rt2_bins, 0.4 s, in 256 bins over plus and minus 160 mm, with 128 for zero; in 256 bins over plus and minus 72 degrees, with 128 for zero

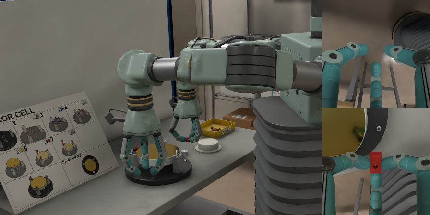R 398 -186 106, 0 0 -100, -100 -4 0, 16, tips 0 -18 133, 14 8 133, -13 8 132. L 534 263 210, 0 0 -100, 0 -100 0, 29, tips 0 23 146, 20 -11 147, -19 -11 147. Base. Camera 491 1294 647, 0 -96 -27, -100 2 -6

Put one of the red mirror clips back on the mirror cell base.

0 145 163 143 128 128 149 252 128 128 128 128 128 128 128 128 128 128 129 128 128 128 128 202 128 128 128 128 128 128 128 128 128 128 128 128
